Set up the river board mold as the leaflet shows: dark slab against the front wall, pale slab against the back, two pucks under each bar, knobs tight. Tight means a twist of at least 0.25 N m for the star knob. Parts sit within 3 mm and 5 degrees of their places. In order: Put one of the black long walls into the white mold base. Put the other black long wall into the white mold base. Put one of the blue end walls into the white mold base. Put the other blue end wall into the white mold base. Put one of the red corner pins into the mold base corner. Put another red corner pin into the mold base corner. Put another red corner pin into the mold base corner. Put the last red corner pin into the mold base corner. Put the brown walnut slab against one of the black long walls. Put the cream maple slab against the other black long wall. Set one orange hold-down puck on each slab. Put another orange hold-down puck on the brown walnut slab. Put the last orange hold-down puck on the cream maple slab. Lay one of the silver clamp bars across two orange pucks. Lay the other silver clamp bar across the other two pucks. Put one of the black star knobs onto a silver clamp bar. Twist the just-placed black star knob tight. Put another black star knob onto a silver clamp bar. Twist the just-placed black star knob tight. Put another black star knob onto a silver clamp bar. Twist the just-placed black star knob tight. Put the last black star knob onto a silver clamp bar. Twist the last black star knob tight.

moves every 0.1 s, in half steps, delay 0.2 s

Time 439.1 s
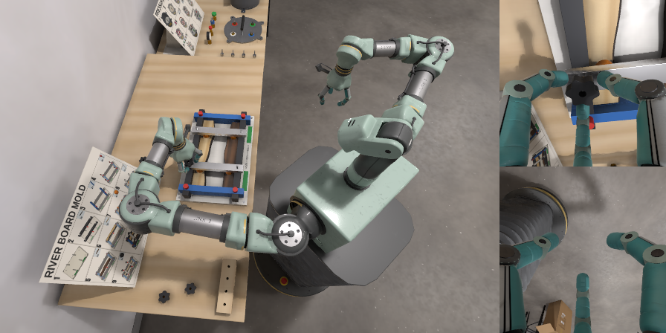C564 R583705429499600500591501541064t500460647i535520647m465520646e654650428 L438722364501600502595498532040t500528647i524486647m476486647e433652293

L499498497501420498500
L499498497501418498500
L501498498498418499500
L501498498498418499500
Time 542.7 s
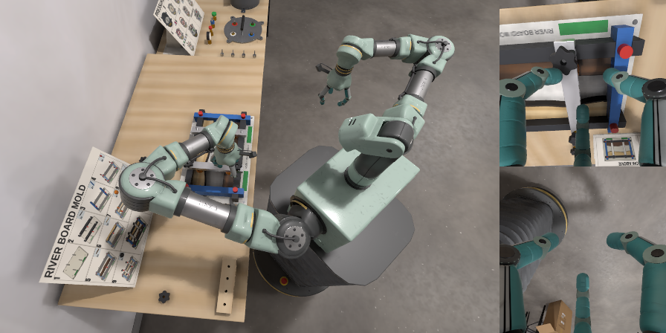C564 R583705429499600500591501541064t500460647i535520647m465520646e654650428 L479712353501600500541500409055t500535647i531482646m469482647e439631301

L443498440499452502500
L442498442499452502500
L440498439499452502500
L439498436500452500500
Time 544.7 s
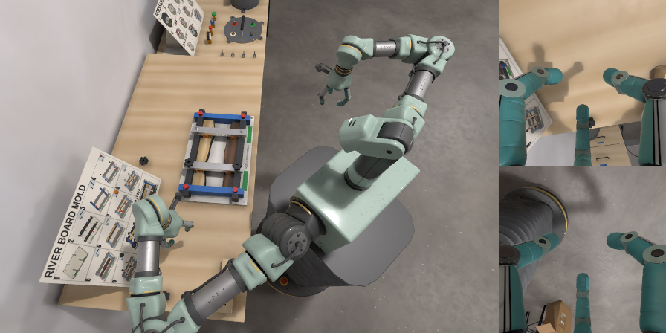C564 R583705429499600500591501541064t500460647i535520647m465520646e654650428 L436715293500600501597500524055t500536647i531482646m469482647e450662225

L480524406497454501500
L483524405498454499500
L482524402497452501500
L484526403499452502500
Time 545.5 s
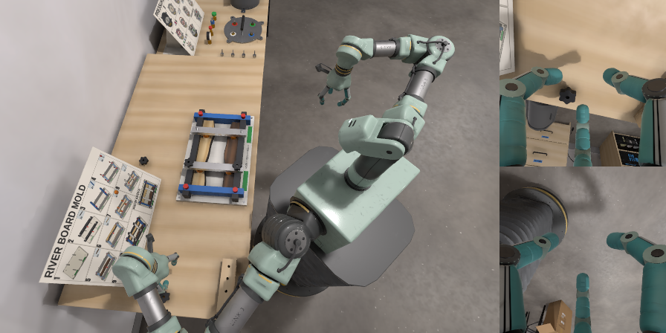C564 R583705429499600500591501541064t500460647i535520647m465520646e654650428 L428723261500600501570500571055t500536647i531482646m469482647e470678208

L489536417499460502500
L492546434497468501500e533512484
L495560459497480501500
L497566480
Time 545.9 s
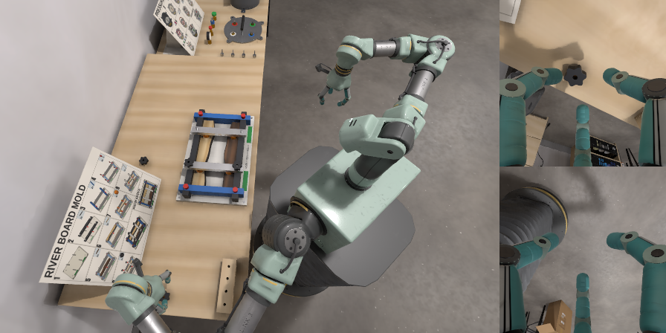C564 R583705429499600500591501541064t500460647i535520647m465520646e654649428 L426727248500600501552499586055t500536647i531482646m469482647e479680203

L499562493
L500552500
L502536501e500504500
L504522500
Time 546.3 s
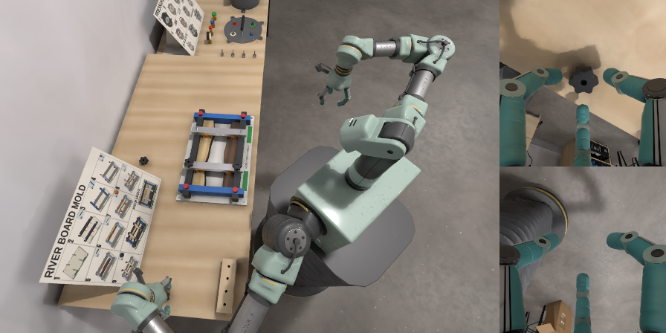C564 R583705429499600500591501541064t500460647i535520647m465520646e654649428 L425739243500600500544500590055t500536647i531482646m469482647e482682202

hold
L503502499
hold
hold
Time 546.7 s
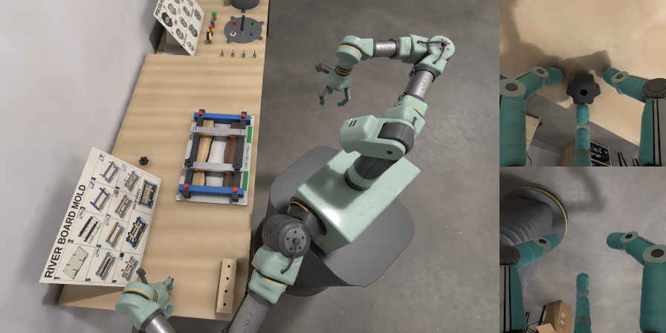C564 R583705429499600500591501541064t500460647i535520647m465520646e654650428 L425743243500600500544501590055t500536647i531482646m469482647e482683202

hold
hold
hold
L504496502
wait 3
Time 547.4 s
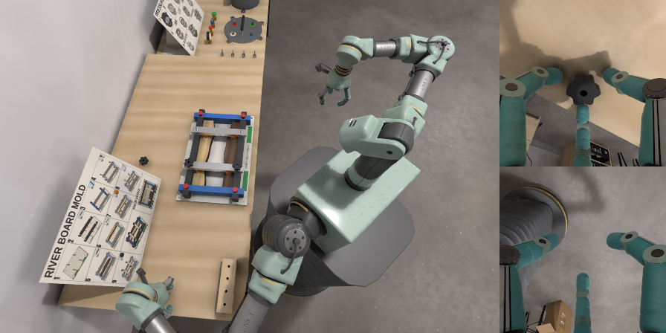C564 R583705429499600500591501541064t500460647i535520647m465520646e654650428 L425743243500600500544501590055t500536647i531482646m469482647e482683202

hold
L501496498t500499500i499501500m503502499
L500494500t500494498i493504498m508505497
Lt500495500i496502500m505503500
Li497502501m503502501
Lt500498501i498501501m502501501
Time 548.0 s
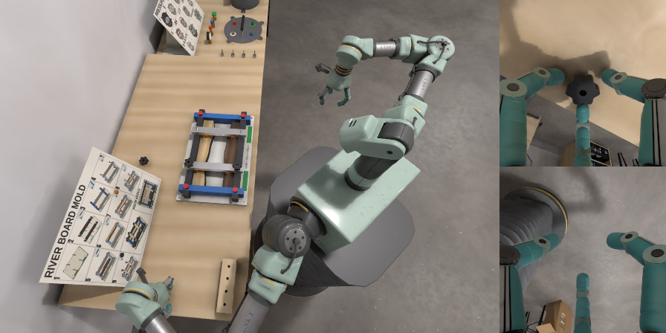C564 R583705429499600500591501541064t500460647i535520647m465520646e654650428 L425743243500600500544501590047t500532646i527484645m473485645e482683202

Lt500496500i497502500m504502500
Lt500495500i496502500m504502500
Lt500496500i496502500m504502500
Lt500496500i496502500m504502500
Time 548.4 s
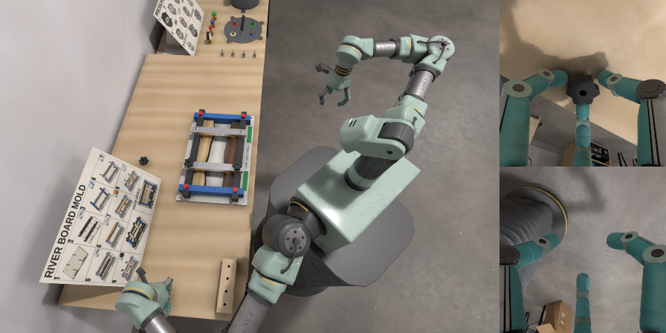C564 R583705429499600500591501541064t500460647i535520647m465520646e654650428 L425743244500600500544501590041t500529646i525486646m476486646e482683202

Lt500496500i496502500m504502500
Lt500496500i496502500m504503500
Lt500498499i497502498m504502498
Lt500492496i489507494m511507494
Lt500486493i482511490m518511489
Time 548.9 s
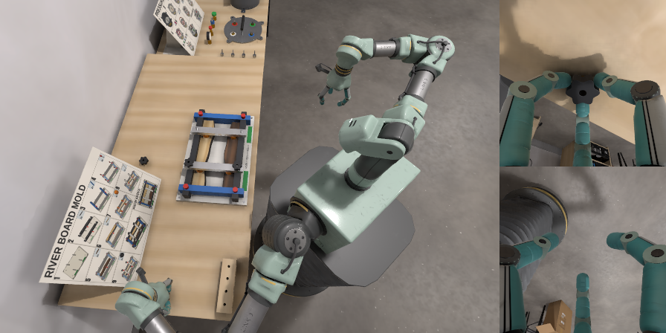C564 R583705429499600500591501541064t500460647i535520647m465520646e654650428 L425742244500600500544501590031t500524647i521488647m480488647e482683202

Lt500484493i481511490m519511489
hold
Lm518511490
hold
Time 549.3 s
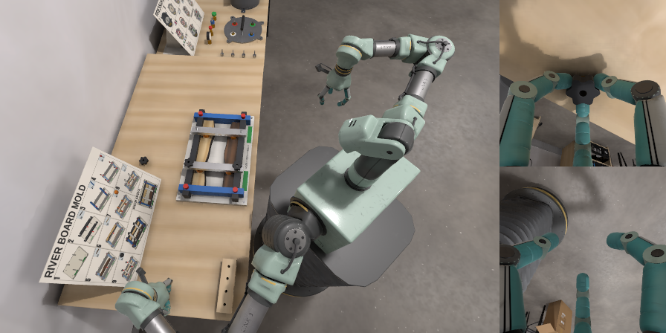C564 R583705429499600500591501541064t500460647i535520647m465520646e654650428 L425743244500600500544501590028t500523646i519489646m482489646e482683202

hold
L501488498500496500500
L501476498500492500500
L500460500500484500500
L503446504500478500500
L506440514500470500500
L511438531500466500500
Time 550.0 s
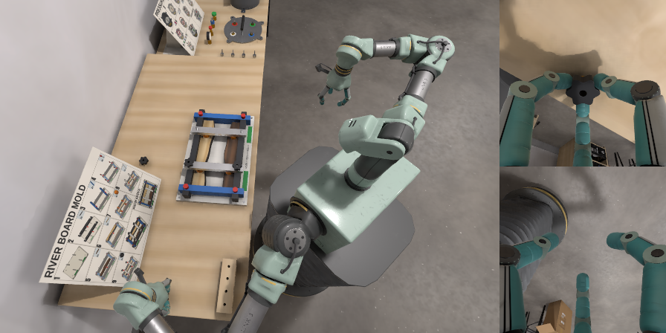C564 R583705429499600500591501541064t500460647i535520647m465520646e654650428 L425740243500600500541500591028t500522646i519489646m482489646e481682202

L514446555500460500500
L520454574500456500500e461500522
L521460588500452500500
L524462592500450500500
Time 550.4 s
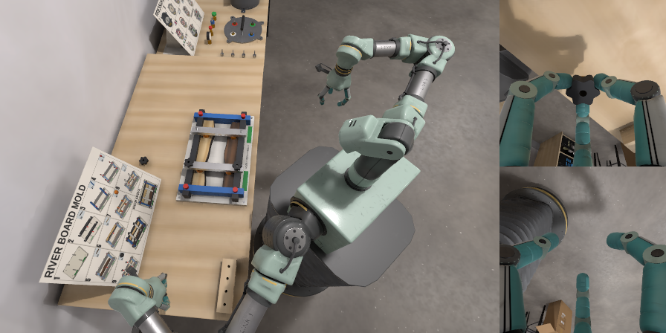C564 R583705429499600500591501541064t500460647i535520647m465520646e654650428 L426730248500600500523500597028t500522646i519489646m482489646e479679202

L524460592500450500500
L524460592500450500500
L524462592502450501500
L524464592502450501500
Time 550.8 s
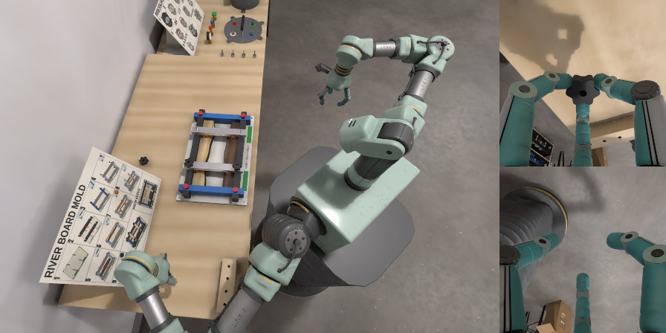C564 R583705429499600500591501541064t500460647i535520647m465520646e654650428 L429725261500600499499501600028t500522646i519489646m482489646e471678207

L524464592502450501500
L524464592500450500500e435438554
L525464593501450498500
L526466591501450498500
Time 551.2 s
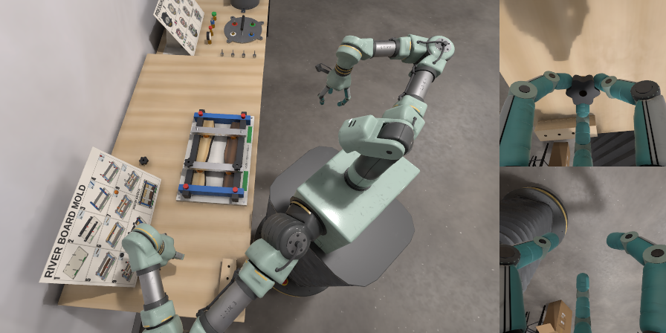C564 R583705429499600500591501541064t500460647i535520647m465520646e654650428 L433719278499600499467501595028t500522646i519489646m482489646e461674215

L528472592503450499500
L529476590502450501500e447434574
L534484590502450501500
L537490588502450501500
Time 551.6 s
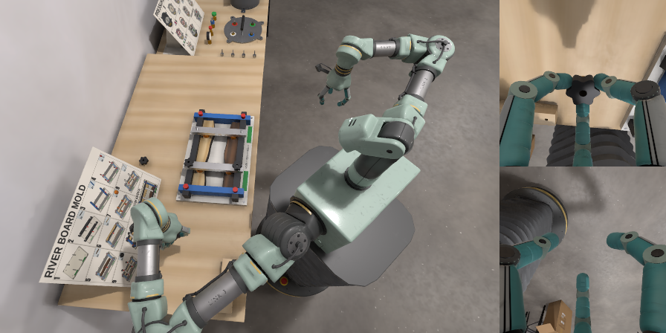C564 R583705429499600500591501541064t500460647i535520647m465520646e654649428 L436714292500600499445501584028t500522646i519489646m482489646e450661225

L538496586503450499500
L537498588503450499500
L538498586501450498500
L540496587501450498500
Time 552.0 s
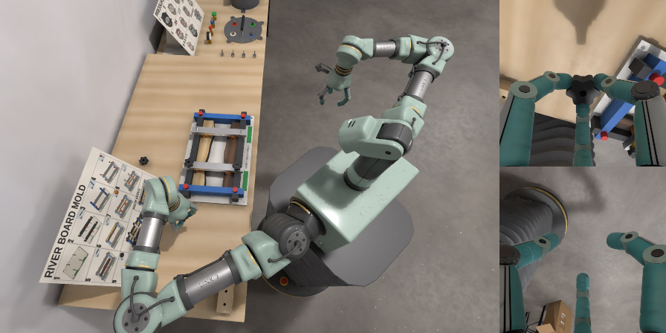C564 R583705429499600500591501541064t500460647i535520647m465520646e654650428 L442712308499600499422500562028t500522646i519489646m482489646e443652238

L538494586500450500500
L537494588502450501500
L535494587502450501500
L536494585503450499500
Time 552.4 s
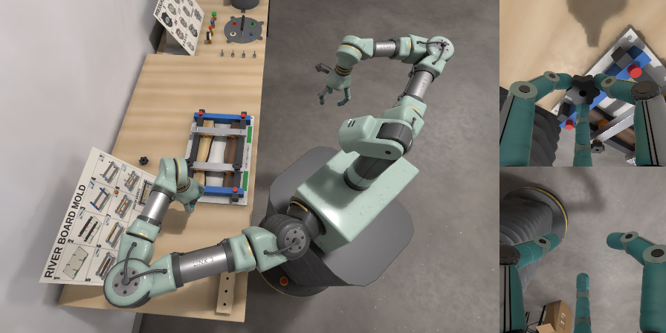C564 R583705429499600500591501541064t500460647i535520647m465520646e654650428 L448712323500600499407501538028t500522646i519489646m482489646e437646254

L539496584503450499500
L542496583500450500500
L541498585500450500500
L538498586500450500500
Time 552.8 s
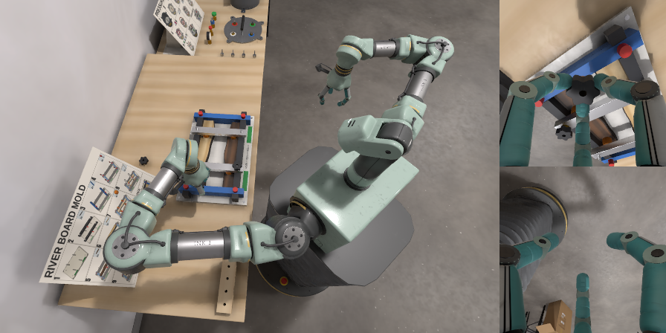C564 R583705429499600500591501541064t500460647i535520647m465520646e654650428 L454711338500600499401500510028t500522646i519489646m482489646e434643271

L538498586503450499500
L540500582502450501500
L540500578502450501500
L541498576500450500500
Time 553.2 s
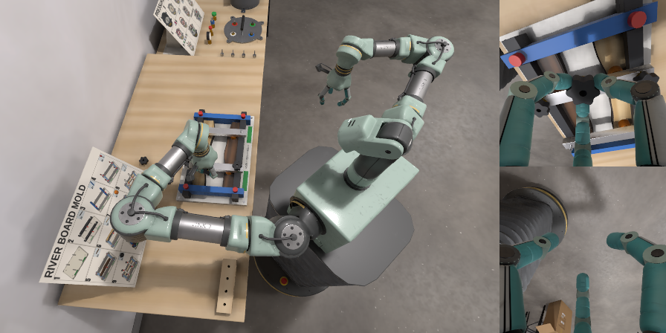C564 R583705429499600500591501541064t500460647i535520647m465520646e654650428 L461711352500600499402500481028t500522646i519489646m482489646e434643288

L543500573501450498500
L543502573501450498500
L543504573502452501500
L542502574502452501500
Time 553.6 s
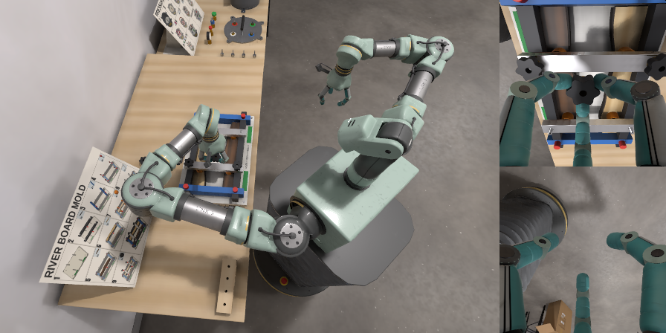C564 R583705429499600500591501541064t500460647i535520647m465520646e654650428 L467711365500600499411500454028t500522646i519489646m482489646e436644303

L543498573502452501500
L544496571500450500500
L545498569500450500500
L546500567500450500500
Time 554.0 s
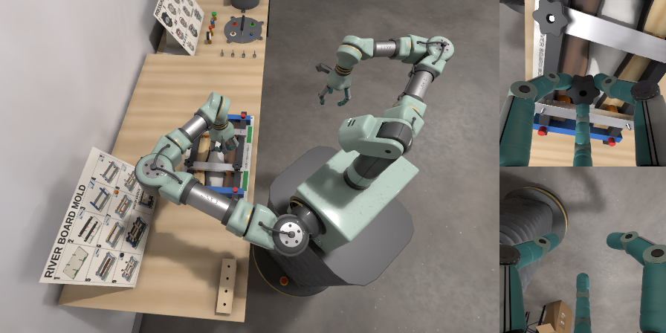C564 R583705430499600500591501541064t500460647i535520647m465520646e654650428 L474712376500600499425500434028t500522646i519489646m482489646e441646317

L544500566502452501500
L540500565502454501500
L534506559503458499500
L531512553503464499500
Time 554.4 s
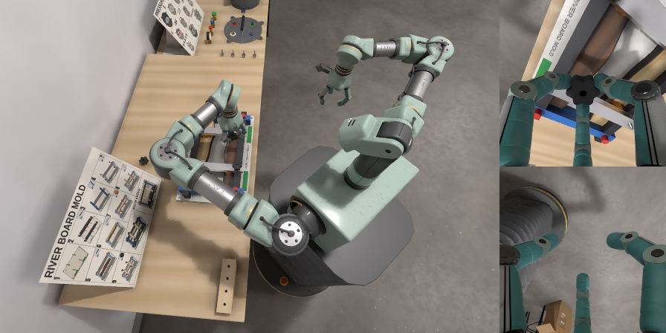C564 R583705430499600500591501541064t500460647i535520647m465520646e654650428 L482712390500600499450499413028t500522646i519489646m482489646e447648329

L523520542503472499500
L518522530502480501500
L511520517500488500500
L506514510
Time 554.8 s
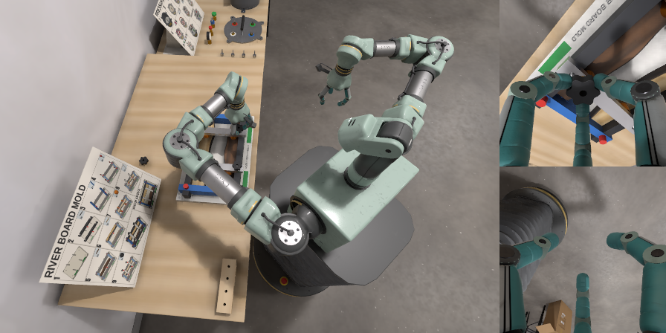C564 R583705430499600500591501541064t500460647i535520647m465520646e654650428 L487714399501600500468500405028t500522646i519489646m482489646e453651338

hold
hold
hold
hold
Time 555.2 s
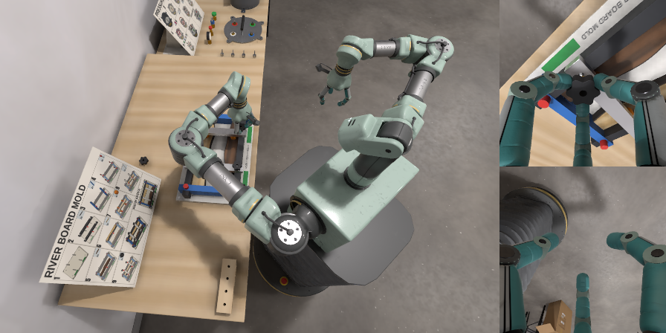C564 R583705430499600500591501541064t500460647i535520647m465520646e654650428 L489717403501600500475500403028t500522646i519489646m482489646e455654341

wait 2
L498498495
hold
Lt500484493m517510491
hold
L500496496
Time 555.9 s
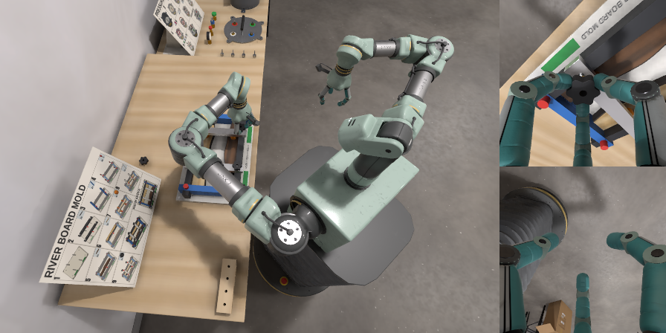C564 R583705430499600500591501541064t500460647i535520647m465520646e654650428 L489718402501600500475500403028t500522646i519489646m482489646e455654341

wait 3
L502500496
hold
L504504497
hold
L501504498
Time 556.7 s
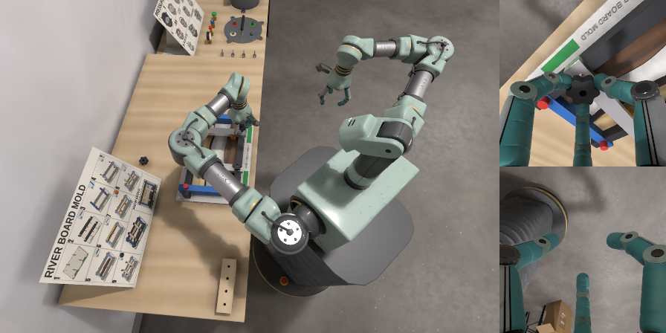C564 R583705430499600500591501541064t500460647i535520647m465520646e654650428 L489718402501600500475500403028t500522646i519489646m482489646e455654341

L499502497
L499504497
L500504496
L499504497
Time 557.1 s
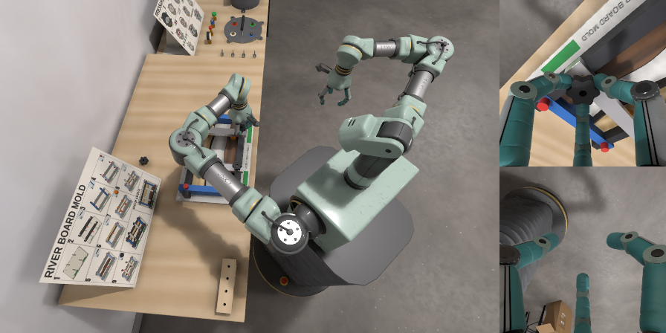C564 R583705430499600500591501541064t500460647i535520647m465520646e654650428 L489719402501600500475500403028t500522646i519489646m482489646e455654341

L499504497
L499506497
L499508497
hold
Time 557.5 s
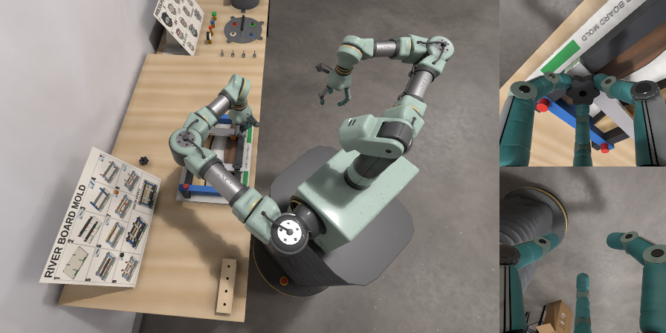C564 R583705429499600500591501541064t500460647i535520647m465520646e654650428 L489719402501600500475500403028t500522646i519489646m482489646e455655341

L502502496
L502502496
hold
hold
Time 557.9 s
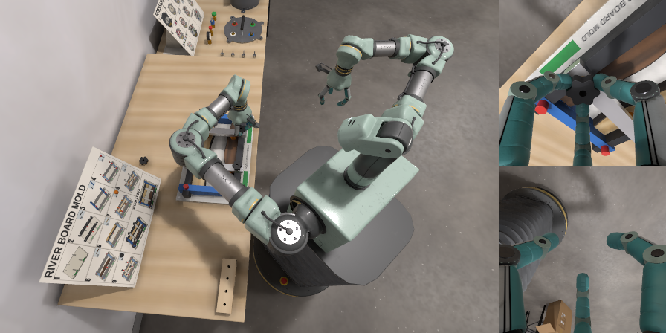C564 R583705430499600500591501541064t500460647i535520647m465520646e654650428 L489721402501600500475500403028t500522646i519489646m482489646e455656341

Li483512491m518511491
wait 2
L502498496500508500500
L502498496500522500500
L500500496500548500500
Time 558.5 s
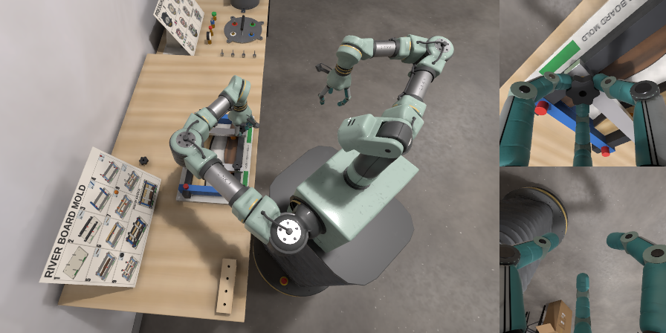C564 R583705430499600500591501541064t500460647i535520647m465520646e654650428 L489722403500600500475500403028t500522646i519488646m481489646e455656341

L500502496500576500500
L500500496500598500500
L500500496500608500500
L500500496500612500500
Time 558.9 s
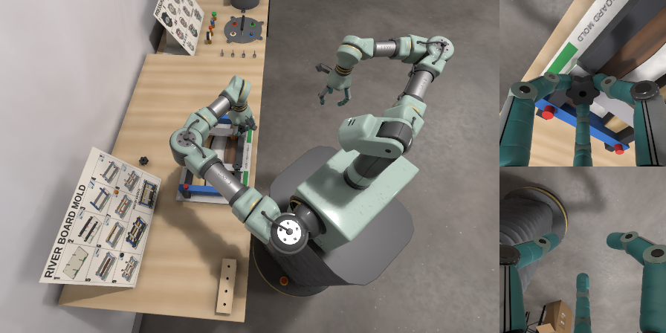C564 R583705429499600500591501541064t500460647i535520647m465520646e654650428 L489722403500600500455500411028t500522646i519488646m481489646e455655341

L500500496501614498500
L500500496500614500500
L500500496500614500500i484513491m519510491
L500498496500614500500
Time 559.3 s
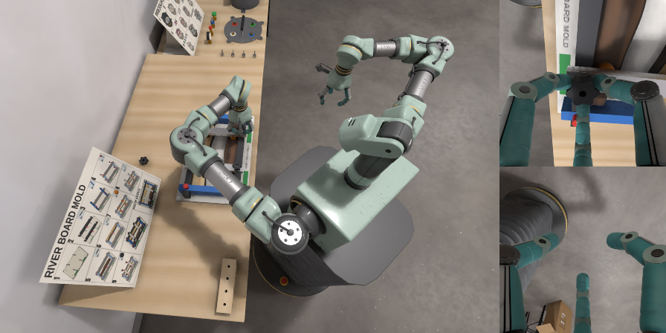C564 R583705430499600500591501541064t500460647i535520647m465520646e654650428 L489722403500600500411500454028t500522646i518488646m481490646e456652341

L500500496500614500500
L500500496500612500500
L500498496500612500500
L500498496500612500500
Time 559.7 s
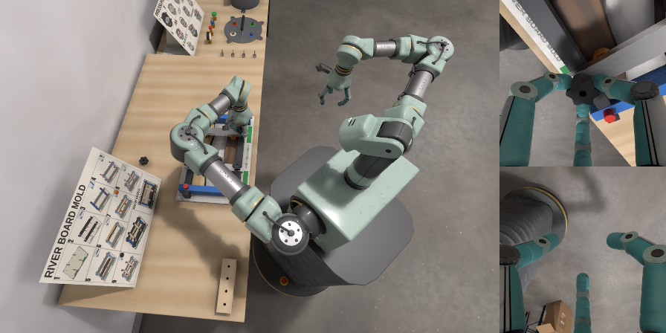C564 R583705430499600500591501541064t500460647i535520647m465520646e654650428 L489722403500600500400500509028t500522646i519489646m481489646e456649341

L499500497500614500500
L499500497500614500500
L499498497500614500500
L499498497500614500500
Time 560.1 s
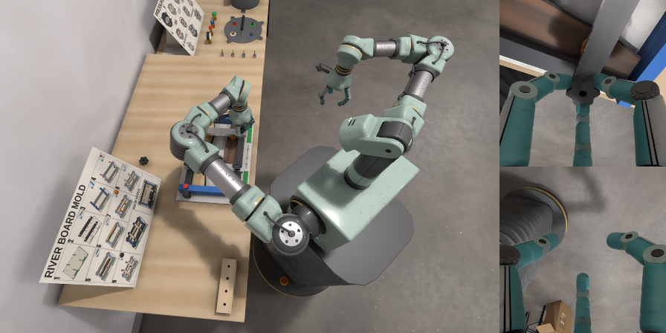C564 R583705430499600500591501541064t500460647i535520647m465520646e654650428 L489722403500600500432500573028t500522646i519489646m481489646e457647342

L499500497500614500500
L499500497500612500500
L499498497500612500500
L499498497500612500500
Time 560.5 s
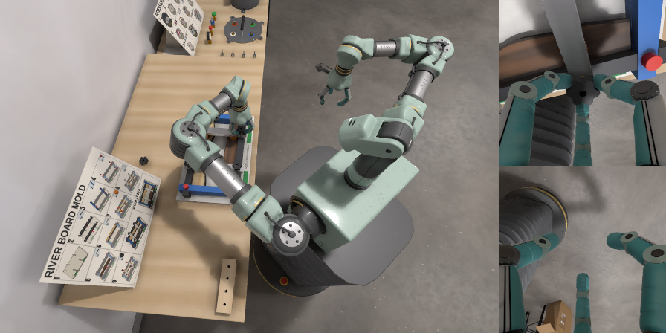C564 R583705429499600500591501541064t500460647i535520647m465520646e654650428 L489722403500600499490501599028t500522646i519489646m481489646e458645342

L499500497500614500500
L499500497502614501500t500487494i486511493m516508493
L499498497500614500500t500485493i484512491m518509491
L501498498500614500500i483513490m519510490
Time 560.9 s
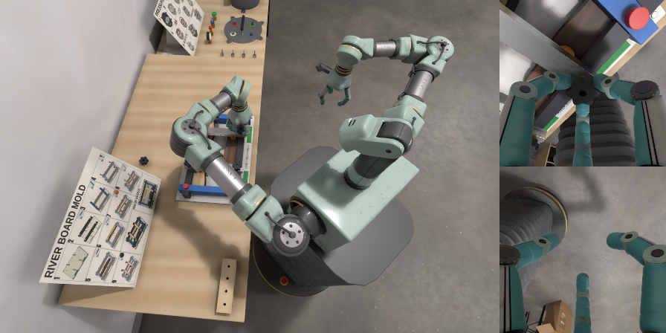C564 R583705429499600500591501541064t500460647i535520647m465520646e654650428 L489722403500600499552501586028t500522646i519489646m481489646e459643342

L501498498500614500500
L501500498501614498500t500486494i485511492m516509492
L502500496501612498500t500485492i483512490m519510490
L501498498501612498500
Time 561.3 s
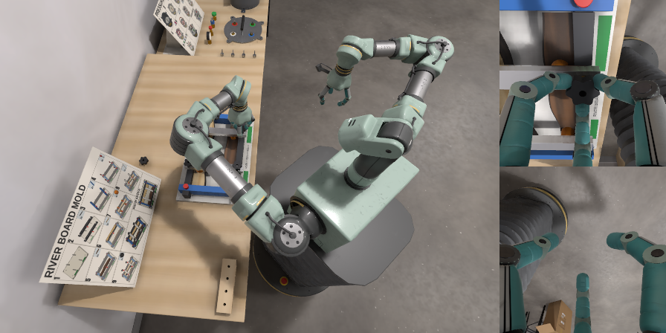C564 R583705429499600500591501541064t500460647i535520647m465520646e654650428 L489722403499600500593501537028t500522646i519489646m482489646e459642342

L502498496500614500500t500485493
L502498496500614500500
L502500496500614500500
L502500496500612500500
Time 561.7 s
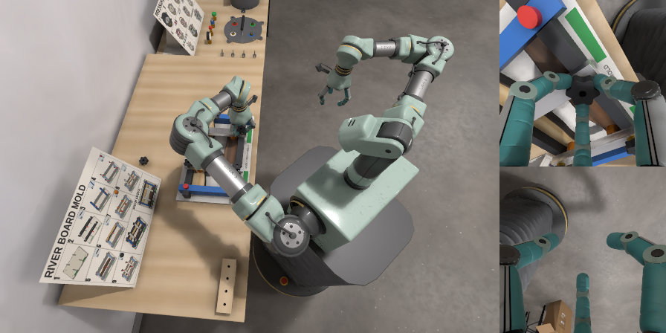C564 R583705429499600500591501541064t500460647i535520647m465520646e654650428 L489722403500600500598500482028t500522645i519489646m482489646e460641342

L502498496500614500500
L502498496500608500500
L502498496501578498500
hold
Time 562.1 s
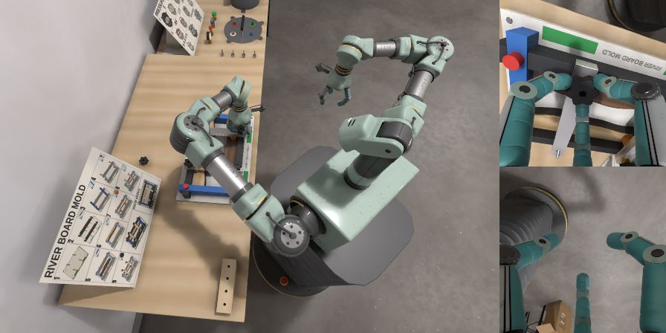C564 R583705430499600500591501541064t500460647i535520647m465520646e654650428 L489722403500600500561500421028t500522645i519489646m482489646e460639343

hold
hold
L502498496500500500500
hold
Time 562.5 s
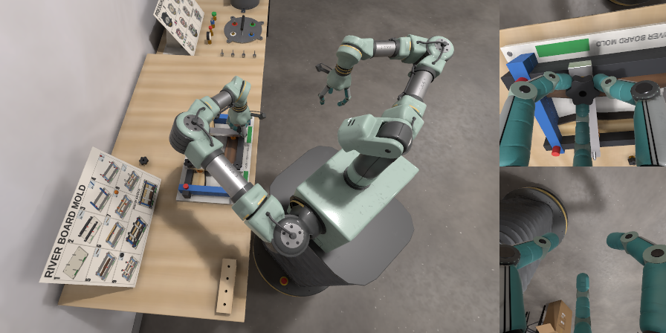C564 R583705430499600500591501541064t500460647i535520647m465520646e654650428 L489722403500600501531501405028t500522645i519489646m481489646e460639342

L500496496t500492497i491507496m510505496
Lt500499500i499500500m501500500
L500496496500476500500t500501500i501499500m499499500
L500498496500434500500t500503500i502499500m498499500
L500498496500394500500t500504499i503499499m497499499
L499498497500370500500t500508500i507496500m492496500
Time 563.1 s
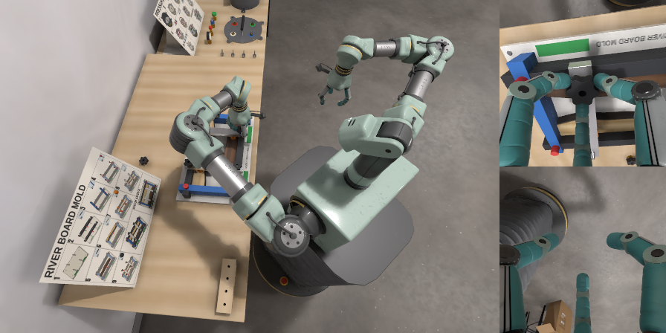C564 R583705430499600500591501541064t500460647i535520647m465520646e654650428 L489722402500600501536501407032t500524646i521487646m480487647e460639342

L499498497500362500500i508496500m491496500
L501498498500360500500
L501496498500362500500t500502501i502499500m498499500
L499496497500362500500
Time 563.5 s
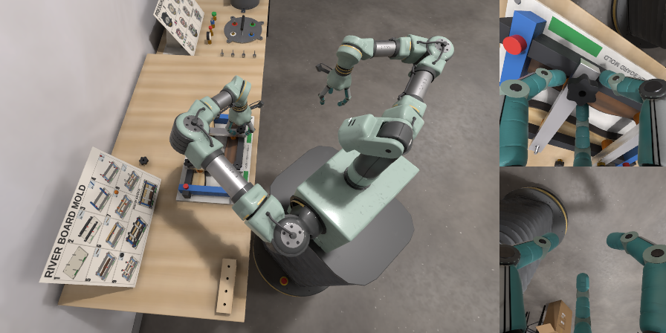C564 R583705430499600500591501541064t500460647i535520647m465520646e654650428 L489722403500600500588500453048t500531646i528484646m472483647e460640342

L499496497502362501500
L499498497502362501500
L499498497502362501500
L499500497500360500500
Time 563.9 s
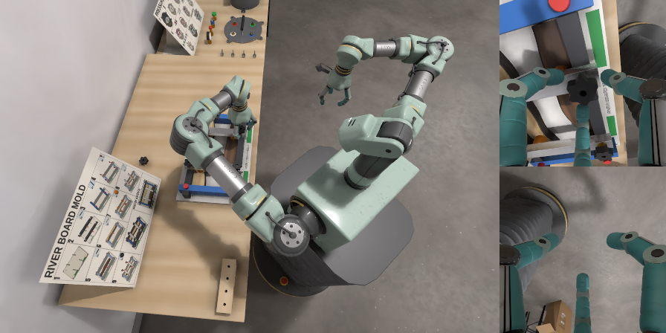C564 R583705430499600500591501541064t500460647i535520647m465520646e654650428 L489722403500600500598500520051t500533647i529483646m471483647e459641342

L497498496500360500500
L500498496500360500500
L500496496500362500500
L500498496500362500500
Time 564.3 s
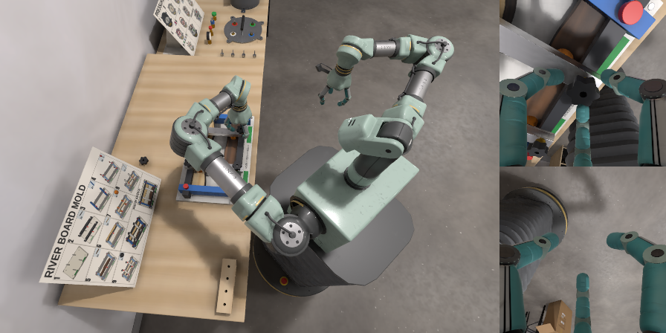C564 R583705430499600500591501541064t500460647i535520647m465520646e654650428 L489722403499600500545501589051t500533647i529483646m471483647e459643342

L500498496502362501500
L500498496502362501500
L502498496500362500500
L502498496500362500500
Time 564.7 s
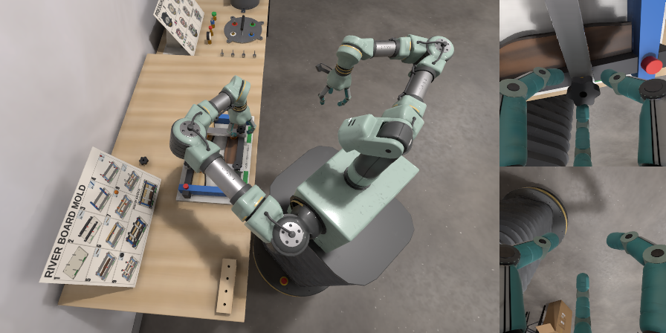C564 R583705430499600500591501541064t500460647i535520647m465520646e654650428 L489722403500600499469500595051t500533647i529483646m471483647e458645342

L502498496500360500500
L500496496500360500500
L500496496500362500500
L500496496500362500500
